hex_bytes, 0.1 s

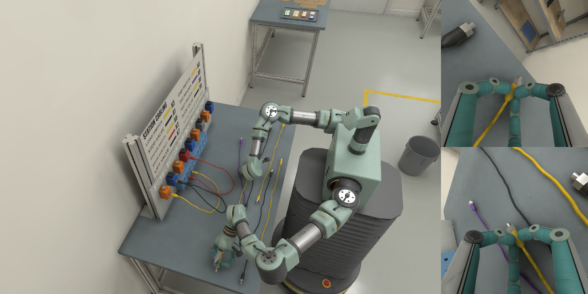R 117 1277 996, 4 73 68, -4 68 -73, 9, tips 0 -7 129, 15 6 133, -13 6 133. L -55 1271 470, -35 73 -58, -37 -68 -63, 10, tips 0 8 130, 15 -6 133, -14 -7 132. Base. Camera 1299, -3 75 67, 100 3 0

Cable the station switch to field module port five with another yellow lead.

7E679576980A77776DFFF8008008008008008008008008007D887B71D7EF769886FFF800800800800800800800800800800800800
